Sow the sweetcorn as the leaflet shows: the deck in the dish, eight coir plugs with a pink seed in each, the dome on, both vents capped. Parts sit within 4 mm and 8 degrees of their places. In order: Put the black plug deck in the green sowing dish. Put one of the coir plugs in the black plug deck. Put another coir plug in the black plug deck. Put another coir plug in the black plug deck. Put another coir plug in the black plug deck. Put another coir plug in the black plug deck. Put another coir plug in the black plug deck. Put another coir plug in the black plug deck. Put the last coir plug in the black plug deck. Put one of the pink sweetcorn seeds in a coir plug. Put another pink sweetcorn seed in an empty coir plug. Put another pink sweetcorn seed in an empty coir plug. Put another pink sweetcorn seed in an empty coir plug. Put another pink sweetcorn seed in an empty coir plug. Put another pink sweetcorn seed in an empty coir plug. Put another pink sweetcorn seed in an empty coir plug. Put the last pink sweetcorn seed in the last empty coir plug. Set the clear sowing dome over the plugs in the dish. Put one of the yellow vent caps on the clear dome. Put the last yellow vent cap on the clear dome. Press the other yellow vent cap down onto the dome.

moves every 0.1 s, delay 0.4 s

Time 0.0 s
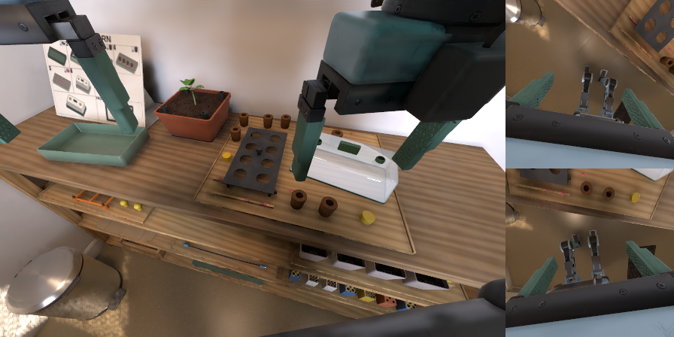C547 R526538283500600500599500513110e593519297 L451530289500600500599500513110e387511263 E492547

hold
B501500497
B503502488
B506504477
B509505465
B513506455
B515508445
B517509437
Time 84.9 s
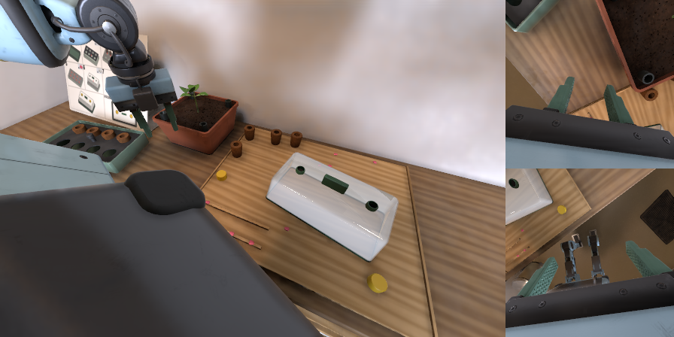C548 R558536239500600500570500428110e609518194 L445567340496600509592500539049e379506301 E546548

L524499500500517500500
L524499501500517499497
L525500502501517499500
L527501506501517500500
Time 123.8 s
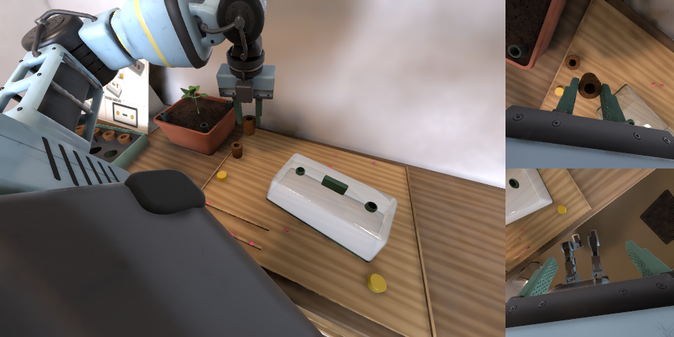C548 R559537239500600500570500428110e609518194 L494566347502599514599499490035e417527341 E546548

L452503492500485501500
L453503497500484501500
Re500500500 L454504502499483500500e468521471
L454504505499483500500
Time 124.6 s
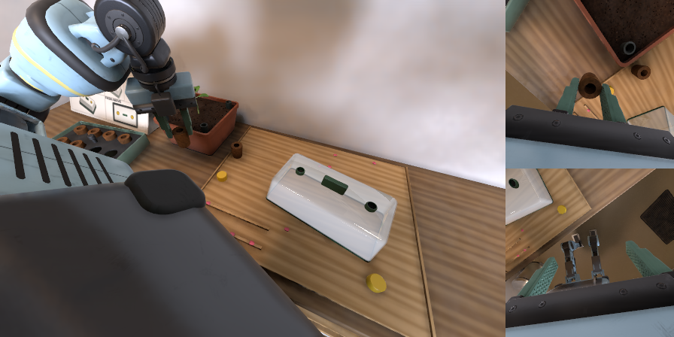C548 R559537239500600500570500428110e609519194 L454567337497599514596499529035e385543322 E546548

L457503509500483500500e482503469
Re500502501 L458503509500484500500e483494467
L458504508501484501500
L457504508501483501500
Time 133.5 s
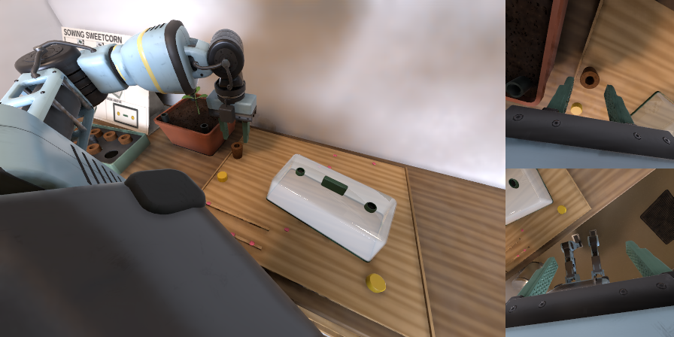C548 R559538239500600500570500428110e610519194 L487584353502600505596500472050e410536339 E546548

L500507499500500500496
L500512500500500500495
L500515501
L500513501500500500496
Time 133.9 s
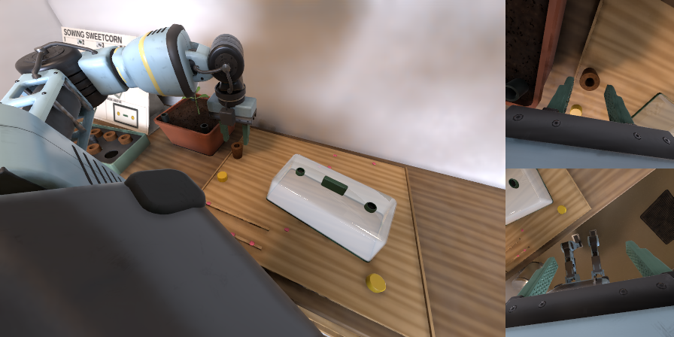C548 R559538239500600500570500428110e610519194 L487586353502600505596500472050e410537339 E546548

L501509500
hold
L500501500
L500500500
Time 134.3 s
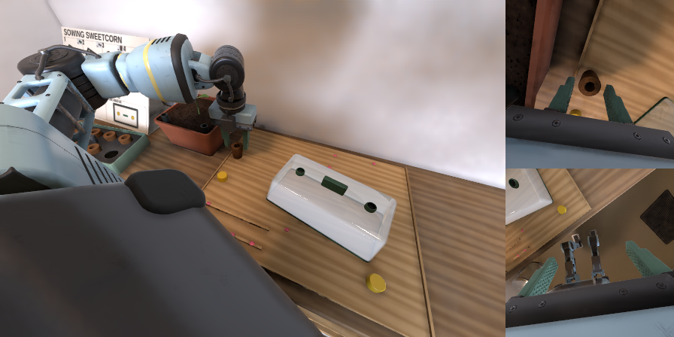C548 R559538239500600500570500428110e610519194 L487591353502600505596500472046e410538339 E546548

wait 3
L500500500500500500495
hold
L500500500500500500495
hold
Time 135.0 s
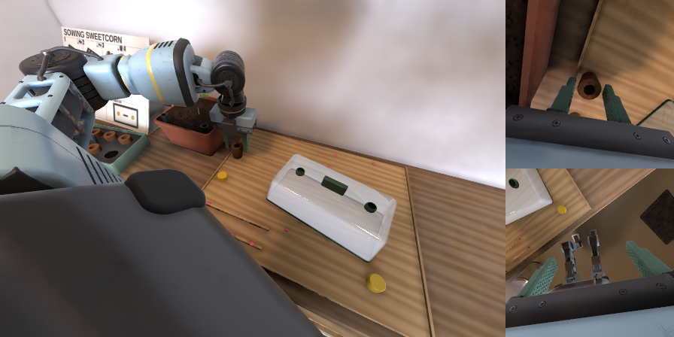C548 R559538239500600500570500428110e610519194 L487593353502600505596500472044e410538339 E546548

L500500500500500500495
hold
hold
hold
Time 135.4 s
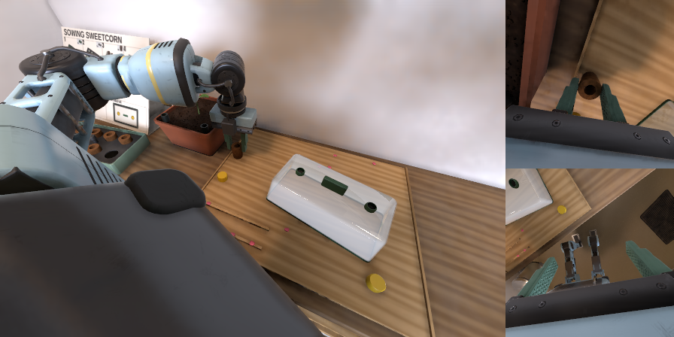C548 R559538239500600500570500428110e610519194 L487593353502600505596500472035e410538339 E546548

L500497500
L499492500
L499484500
L499477501
L500470501
L499465499
L495463493
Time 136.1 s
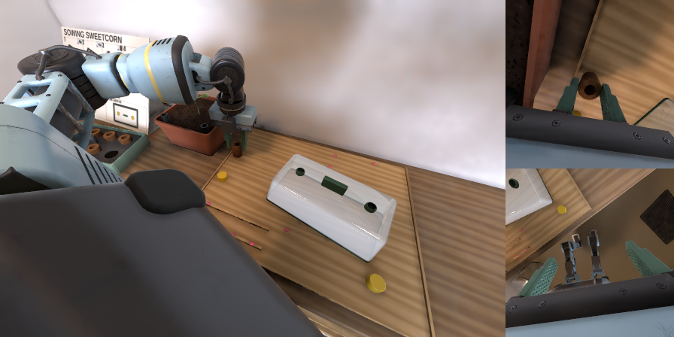C548 R559538239500600500570500428110e609519194 L487590353502600505596500472035e410538339 E546548

L490465486500499500500
L483474475500497500500
L476484468500494501500
L470493472500490501500
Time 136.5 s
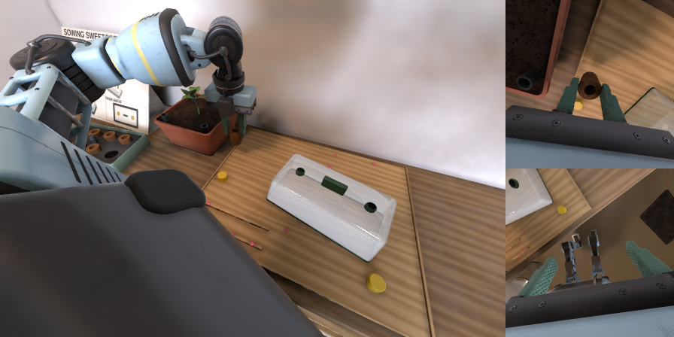C548 R559538239500600500570500428110e609519194 L486577353502600505596500472035e410534339 E546548

L466498481499485500500
L466501489499483500500
L468502495499483500500
L470502499500483501500
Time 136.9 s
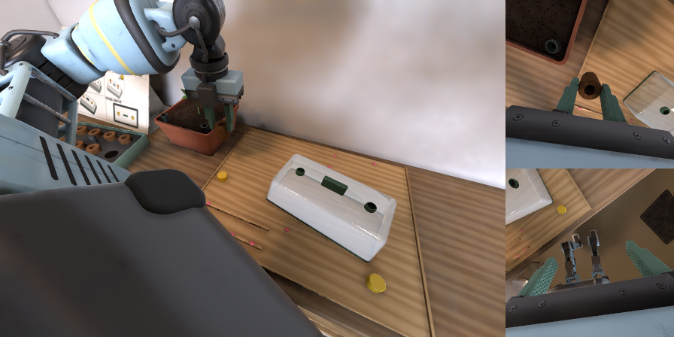C548 R559538239500600500570500428110e610519194 L478567342501600506598500478035e404532336 E546548

L470501501500482500500
L471501502500482500500
L470502502500483501500
L470502503500483501500e482511482
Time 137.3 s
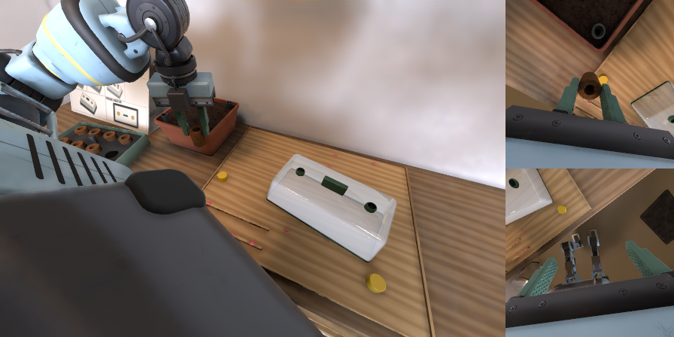C548 R559538239500600500570500428110e610519194 L464567338500600505600499503035e393537329 E546548

L470503503500483500500
L468503503500483500500e482509477
L468502504500483500500e480505475
L467502505500483500500
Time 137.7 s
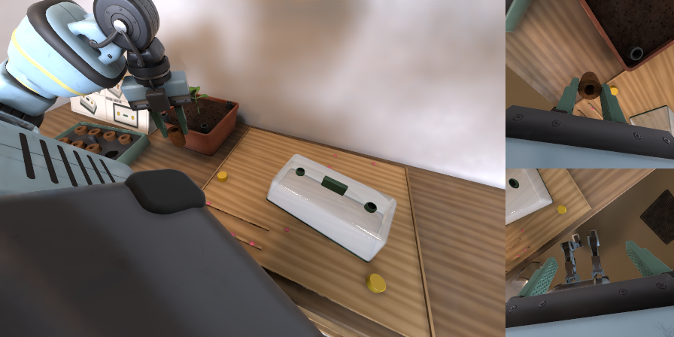C548 R559538239500600500570500428110e610519194 L451568339498600506596500529035e384544321 E546548

L466503505500483501500e484502475
L466503506500483500500e484498473
L467504505500483500500e485495473
L466504506500483500500
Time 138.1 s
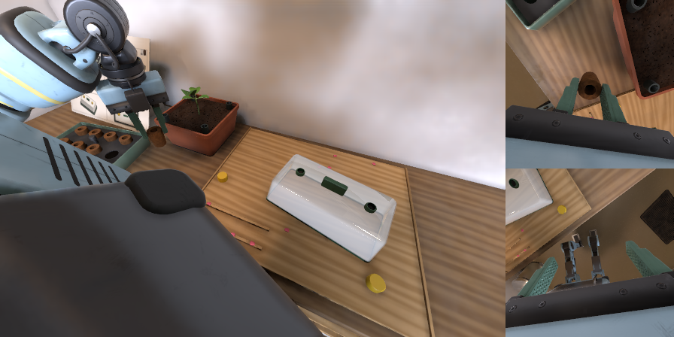C548 R559538239500600500570500428110e610519194 L437569340498600505585500553035e376547311 E546548

L466504506500483501500e489500478
L465504506500483500500e490493475
L465504506500483500500
L465505506501483500500e493496479
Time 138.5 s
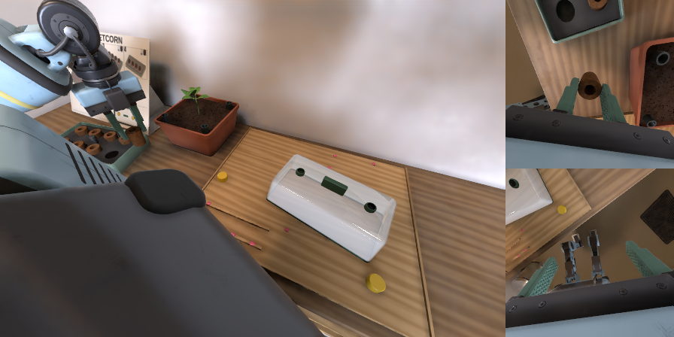C548 R559538240500600500570500428110e610519194 L423571343496600504569500573035e369548300 E546548

L465507507500484501500
L468511507500485501500
L474516506500487500500
L483520503501491500500
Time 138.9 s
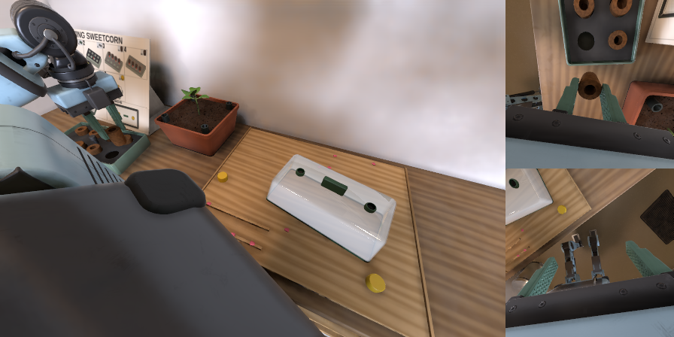C548 R559538240500600500570500428110e610519194 L408573345496600502548500588035e365546290 E546548

L491520501
L496516500500499501500
L499510500
L500505500
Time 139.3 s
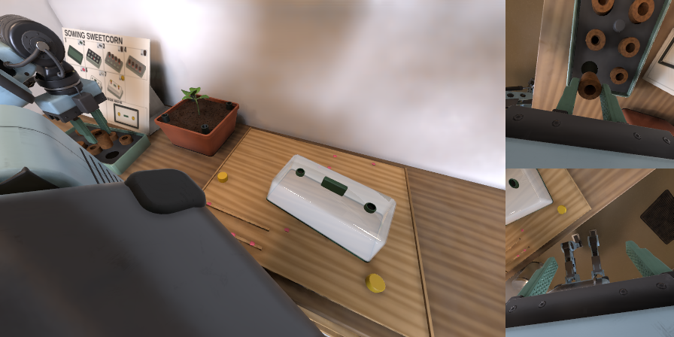C548 R559538240500600500570500428110e610519194 L395578348495600501528500596035e363547283 E546548

hold
hold
L500500500
L501502500
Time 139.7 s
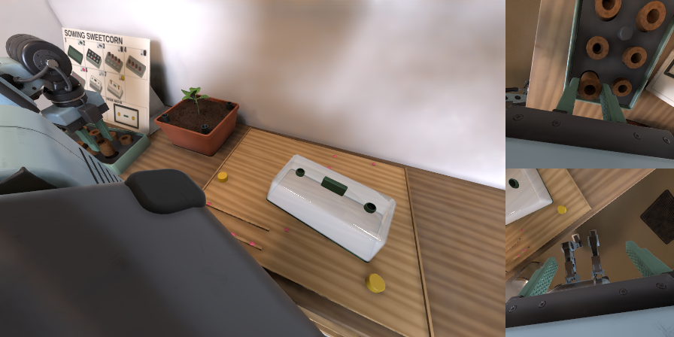C548 R559538240500600500570500428110e610519194 L393585348494600501526500596035e363548281 E546548

L501504500
L501505500
L500506500
L500506500
L500506500
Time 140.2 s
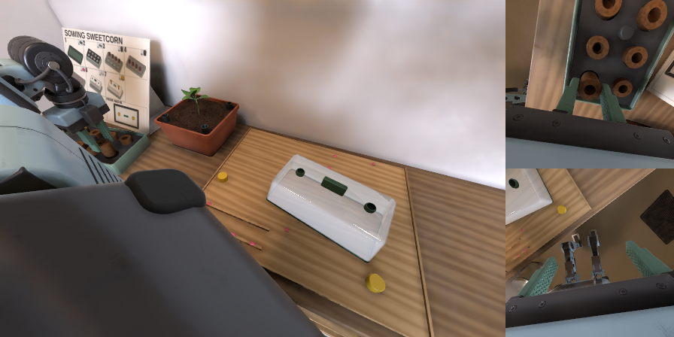C548 R559538240500600500570500428110e610519194 L394585348494600501526500596035e363548281 E546548

L500506499
L500505499
L500505500
L500506500
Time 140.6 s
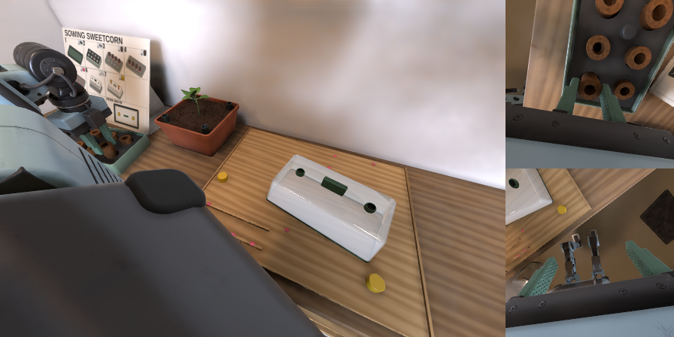C548 R559538240500600500570500428110e610519194 L394588348494600501526500596035e363549280 E546548

L500506500
L500505500
L500505500
L501505500
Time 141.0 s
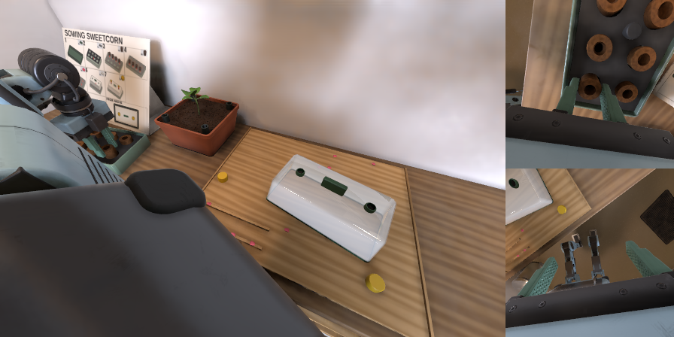C548 R559538240500600500570500428110e610519194 L394590348494600501526500596035e362549280 E546548

L500505500
L500505500
L500500500
hold
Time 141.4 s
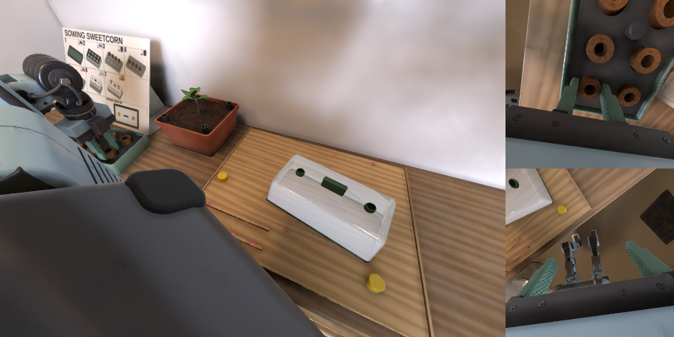C548 R559538240500600500570500428110e610519194 L394593348494600501526500596035e362549279 E546548

hold
hold
hold
hold
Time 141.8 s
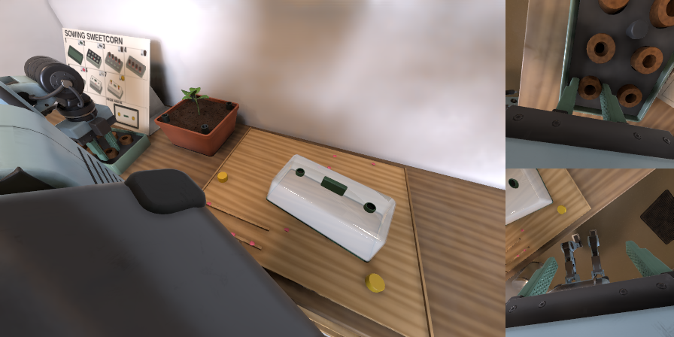C548 R559538240500600500570500428110e610519194 L394593348494600502526500596035e362550279 E546548

L500500500500500500515
L500500500500500500507
hold
L500500500500500500495
hold
L500500500500500500497
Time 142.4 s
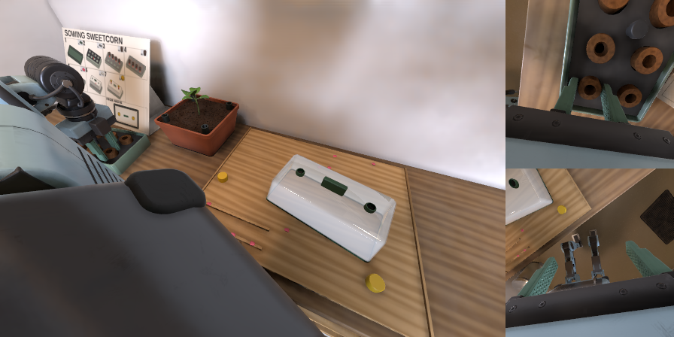C548 R559538240500600500570500428110e610519194 L394593348494600501526500596046e362550279 E546548

hold
hold
hold
hold
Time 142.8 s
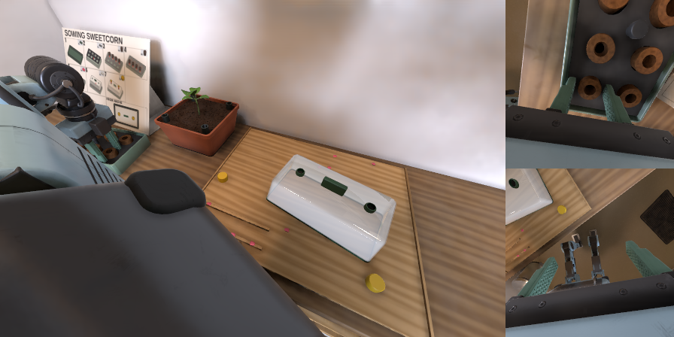C548 R559538240500600500570500428110e610519194 L394593348494600501526500596045e362550279 E546548

L500497500
L500492500
L500486500
L500480500
L503474500
L509470499500500499497
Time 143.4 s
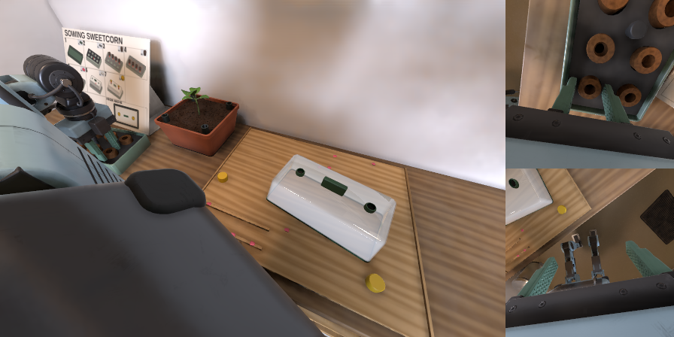C548 R559538240500600500570500428110e610519194 L394592348494600501526500596042e362550279 E546548

L522474496500500499507
L536481492500500500497
L543488490
L545493490499500500495
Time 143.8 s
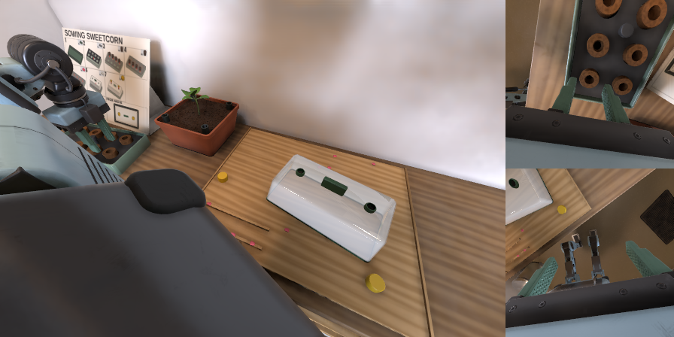C548 R559538240500600500570500428110e610519194 L395583348495600502526500596042e363548281 E546548

L547496490
L548497489500500499497e511494528
L548497489
L549496490499500499497
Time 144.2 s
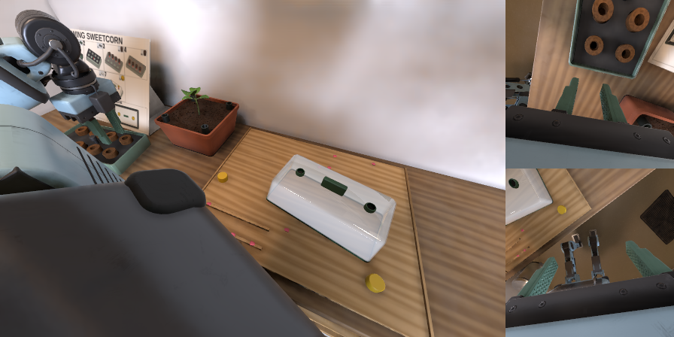C548 R559538240500600500570500428110e610519194 L410575344495600502526500596033e364547288 E546548

L549496490
L547497489500500499497
L546497488500500498500
L546497488
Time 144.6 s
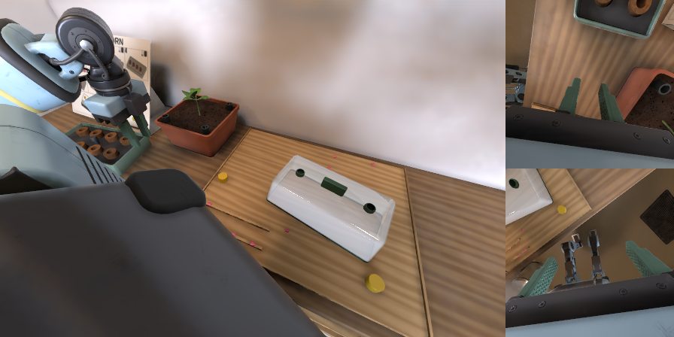C548 R559539240500600500570500428110e610520194 L431574340495600502526500596027e369545301 E546548

L547497487
L546497485499500499497
L544496482
L543497480
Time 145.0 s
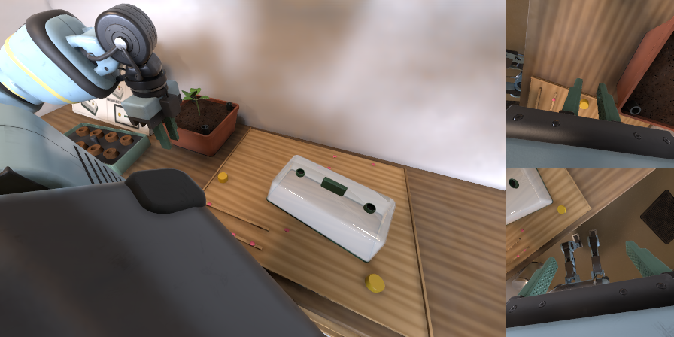C548 R559539240500600500570500428110e610520194 L451573335497600501526500596024e380542317 E546548

L542499477
L542500474500500499500
L540500473
L539500473
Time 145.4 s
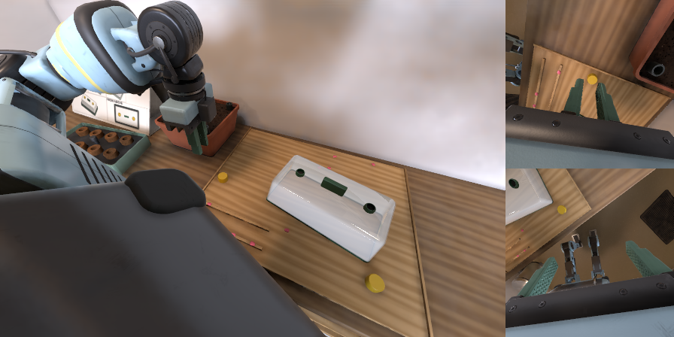C548 R559539240500600500570500428110e610520194 L471571328497600501526500597021e396538331 E546548

L538501472
L538502471499500499500
L538503471499500498500
L537504470
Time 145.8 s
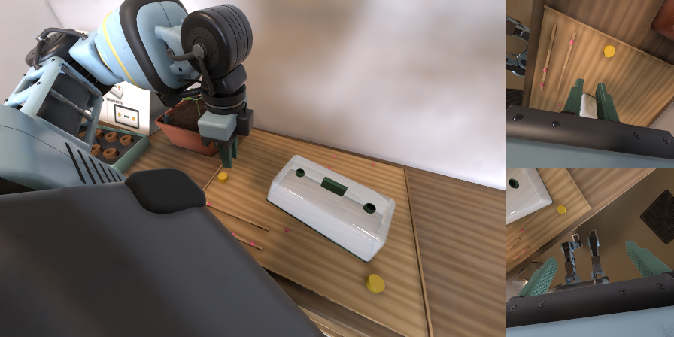C548 R559539240500600500570500428110e610520194 L489571317498600501526500597021e416532341 E546548

L535508469e550495499
L531513471500500499500
L522522479
L514529488e521514500
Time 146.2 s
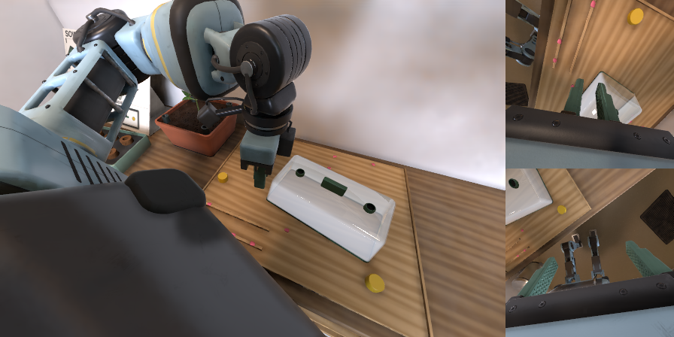C548 R559539240500600500570500428110e610520194 L505572304499600500526500597021e438526345 E546548

L506534495
L503533499
L501528500
L501522500e502514501
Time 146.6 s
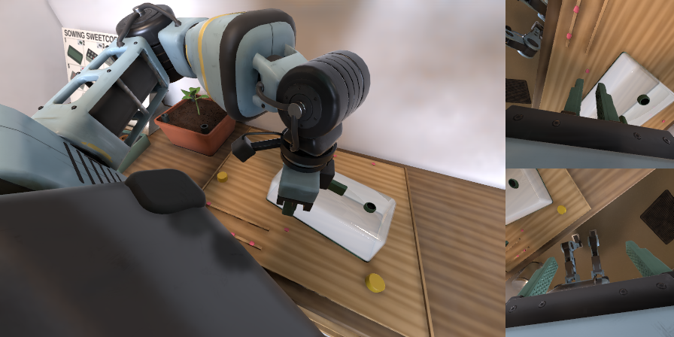C548 R559538240500600500570500428110e609519194 L517579294499600501526500597021e457524344 E546548

L500516500
L500510500
L500505499
hold
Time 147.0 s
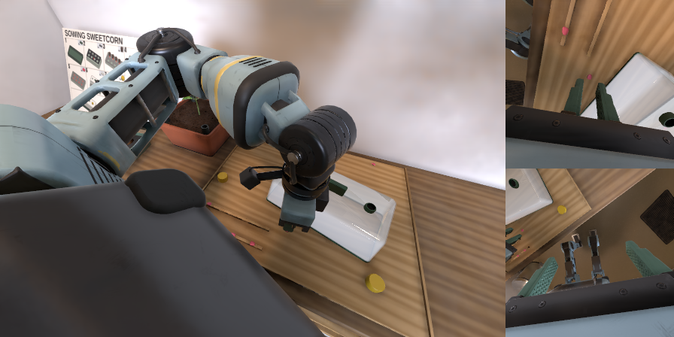C548 R559539240500600500570500428110e610520194 L518592293499600500526500597021e461531344 E546548

hold
hold
L500501501
L499503501
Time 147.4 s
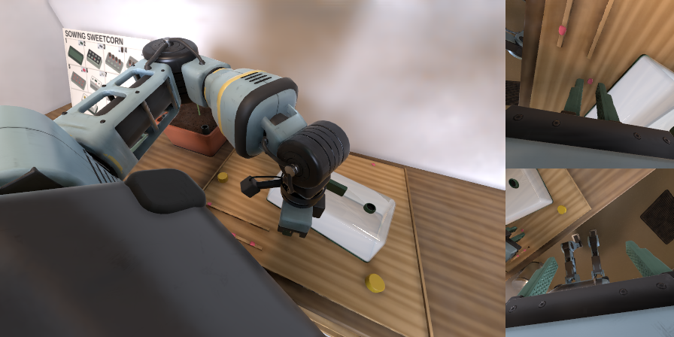C548 R559539240500600500570500428110e610520194 L518596293500600500526500597021e462535345 E546548

L499504501e499495500
L500504500
L500504500e501494499
L500504500
L500505500
L500506500
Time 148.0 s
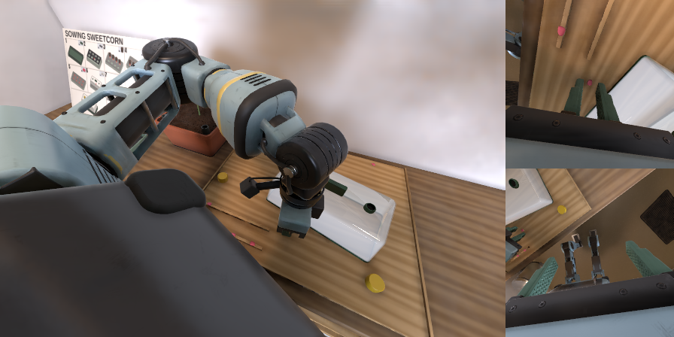C548 R559539240500600500570500428110e610520194 L518597293500600500526500597021e461534344 E546548

L500505501
L500504501
L500504500
L500504500
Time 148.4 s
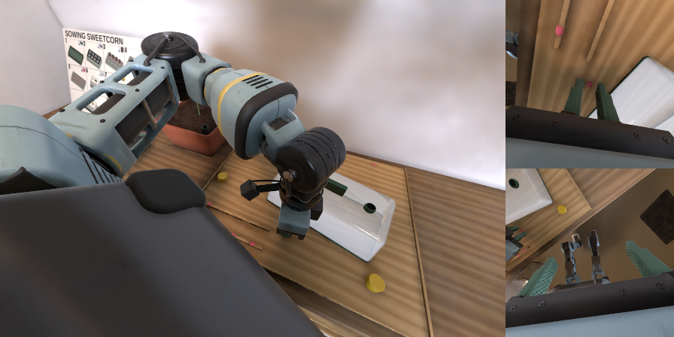C548 R559539240500600500570500428110e610520194 L518599293500600500526500597021e462533344 E546548

L500504500
L500500500
hold
hold
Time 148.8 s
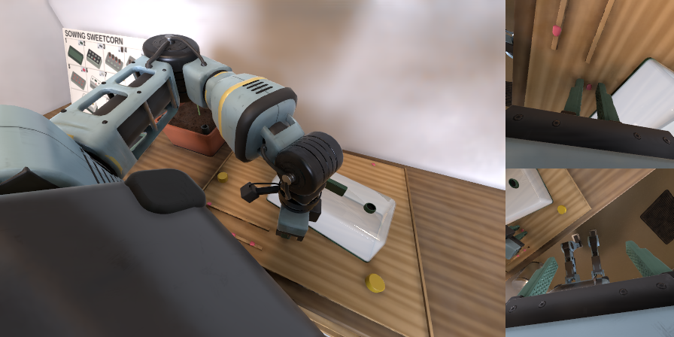C548 R559539240500600500570500428110e610520194 L518601293500600500526500597021e462534344 E546548

hold
hold
hold
L500500500500500500497
hold
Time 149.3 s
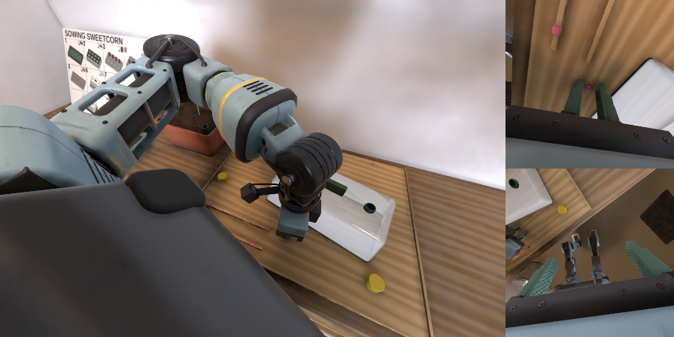C548 R559539240500600500570500428110e610520194 L518601293500600500526500597021e462534344 E546548

L500500500500500500497
hold
L500500500500500500497
hold
L500500500500500500497
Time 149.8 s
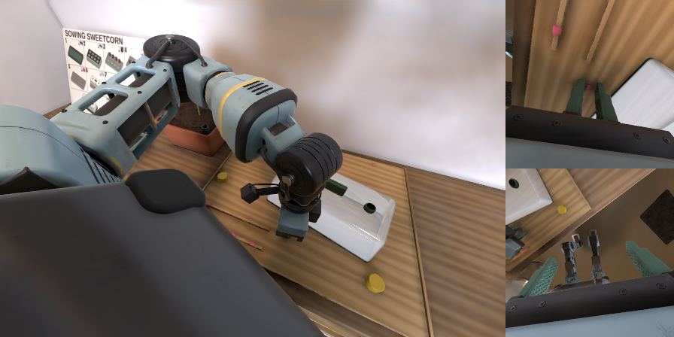C548 R559539240500600500570500428110e610520194 L518601293500600500526500597015e462534344 E546548

hold
L500500501500500500497
hold
L500500500
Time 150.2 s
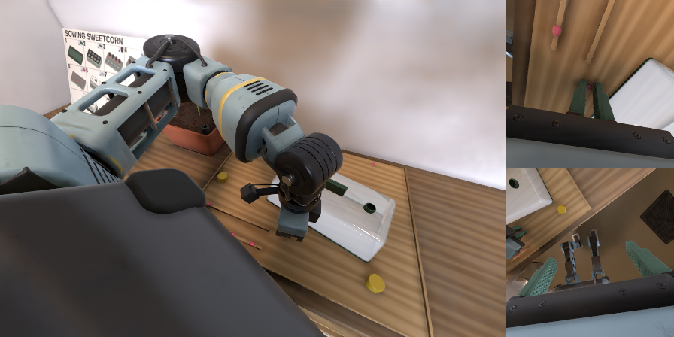C548 R559539240500600500570500428110e610520194 L518601293500600500526500597009e462534344 E546548

hold
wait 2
L500497500
L500492500
L500484500
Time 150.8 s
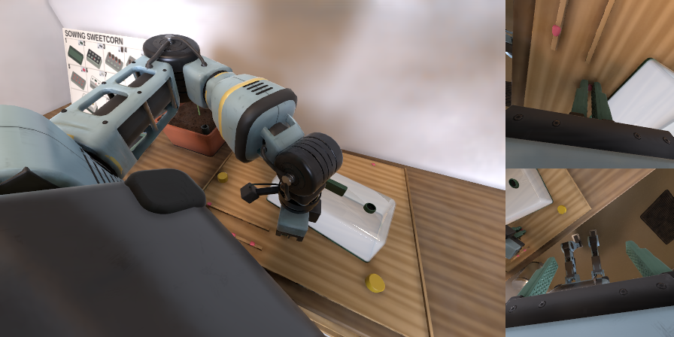C548 R559539240500600500570500428110e610520194 L518601293500600500526500597008e462534344 E546548

L500478500
L499471500e495486499
L499465500
L500462499
L500460499e496480496
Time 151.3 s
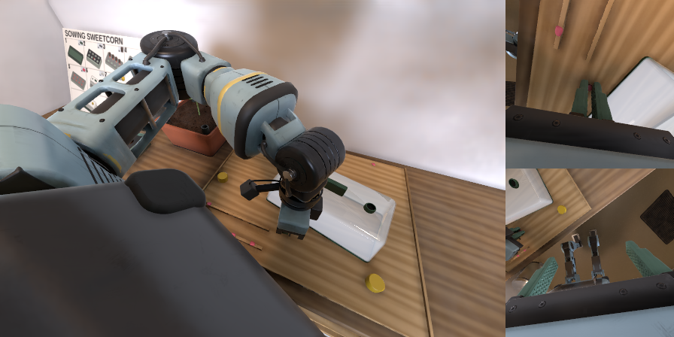C548 R559539240500600500570500428110e610520194 L518598293500600500526500597008e461531344 E546548

L498460500
L495460503
L491459509e483485499
L485461516
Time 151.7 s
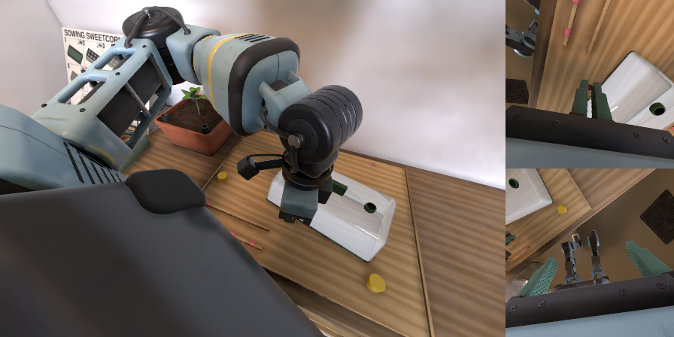C548 R559538240500600500570500428110e610519194 L518583293500600500526500597008e459523343 E546548

L479465522
L473470526e463498501
L468475528
L464481530e452501496
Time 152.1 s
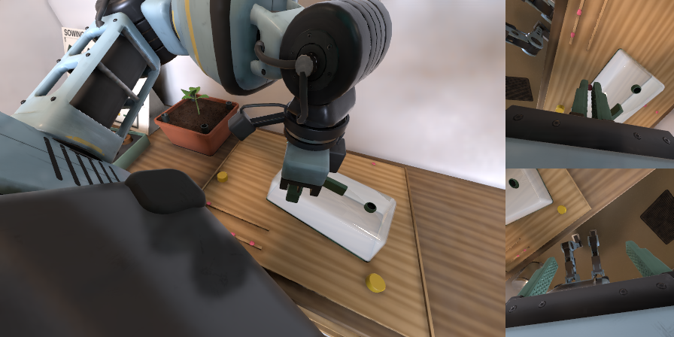C548 R559538240500600500570500428110e610519194 L516565295500600500526500597008e455515342 E546548

L461489530
L459495529
L458498529
L458500529
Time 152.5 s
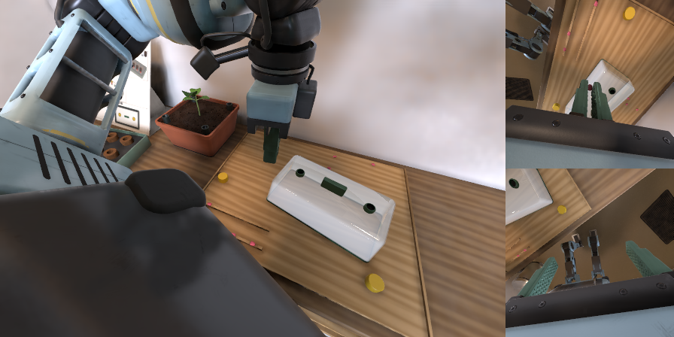C548 R559539240500600500570500428110e610520194 L505553305500600500526500597008e439515342 E546548

L457501528
L459502525
L470502517
L483502510
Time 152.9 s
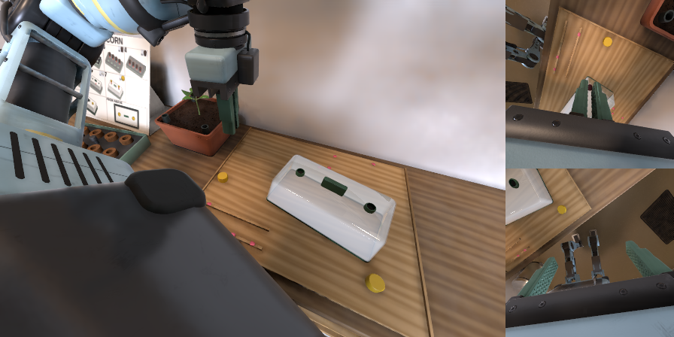C548 R559539240500600500570500428110e610520194 L487549318500600500526500597008e417519339 E546548

L489501507
L490501506
L489501506
L489502506e490502493
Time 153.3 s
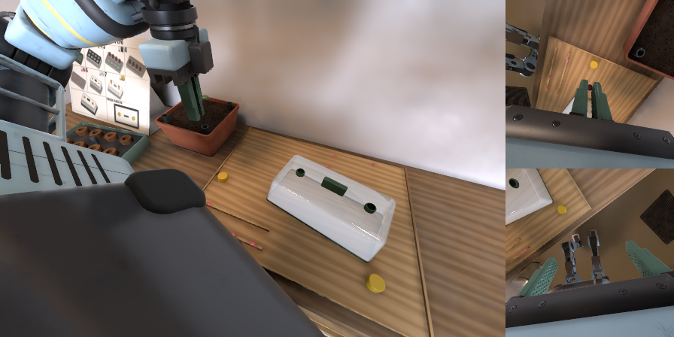C548 R559539240500600500570500428110e610520194 L471549328500600500526500597008e401528334 E546548

L489502506
L490501506e491502493
L491502505e492501493
L493501504e493499493
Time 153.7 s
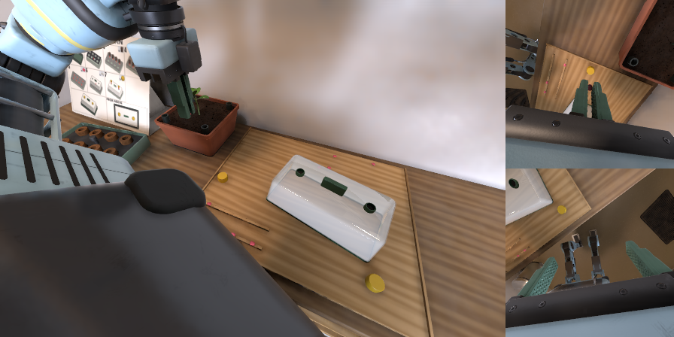C548 R559539240500600500570500428110e610520194 L466550331500600500526500597008e397531332 E546548

L494501503
L494500502e494501495
L494501502e494499495
L494501503e494499495
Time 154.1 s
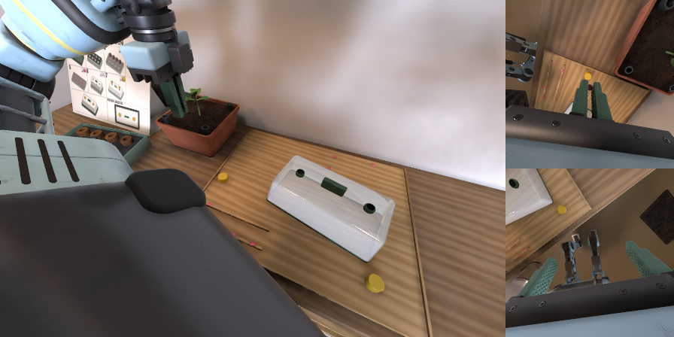C548 R559539240500600500570500428110e610520194 L461551333500600500526500597008e393532329 E546548

L494502503e494501495
L494502502e496501496
L494501502e495501496
L494501503e495500496
